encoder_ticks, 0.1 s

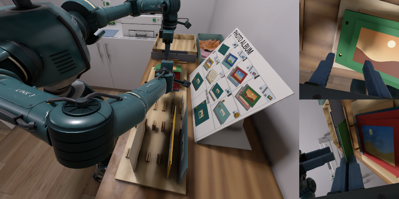R joints 92 16 -110 92 -6 14 2, 443 165 960, -1 93 -36, 0 -36 -93, 2. L joints 92 63 -82 109 -86 99 -133, 426 293 982, 0 0 -100, 1 -100 0, 50. Torso joints 359. Base. Camera 476 -388 1316, -15 69 -71, 98 20 -2
3093,2231,792,3092,1977,2212,2072,2,3091,2762,1120,3291,1072,3176,538,50,359,0,0,2048

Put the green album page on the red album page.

3089,2233,793,3092,1975,2213,2069,0,3091,2762,1120,3291,1072,3176,538,50,359,0,0,2048
